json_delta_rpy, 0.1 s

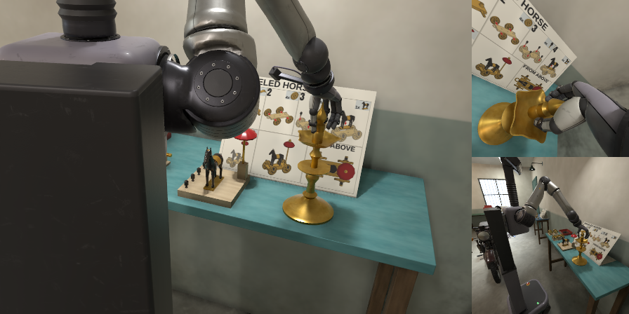R 435 -358 237, -1 0 -100, 77 -64 -1, 36, tips 13 15 105, 18 63 105, 3 64 106, -11 63 102. Base. Camera -428 -206 566, 90 4 -44, 7 -100 4

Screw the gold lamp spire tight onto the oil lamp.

{"arm": {"position": {"x": -0.3, "y": 0.4, "z": 0.0}, "rotation": {"roll": 0.0, "pitch": 0.0, "yaw": 12.7}}}
